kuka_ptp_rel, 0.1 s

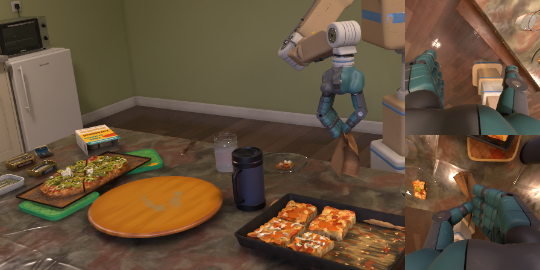R joints 14 46 100 -135 109 -48, 462 -459 208, 4 -4 -100, -51 -86 2, 0, tips 0 -9 177, 43 11 182, 14 11 182, -14 11 182, -43 11 182. L joints 54 15 64 18 -116 100, 653 241 287, 0 0 -100, 0 -100 0, 156, tips 0 97 180, 43 -93 183, 14 -93 183, -14 -93 183, -43 -93 183. Torso joints 620. Camera 1952 -1021 728, -95 10 -31, 13 99 -9

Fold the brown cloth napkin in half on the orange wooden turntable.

R: PTP_REL {A1 -0.57, A2 3.73, A3 1.29, A4 2.74, A5 -0.97, A6 -2.07}
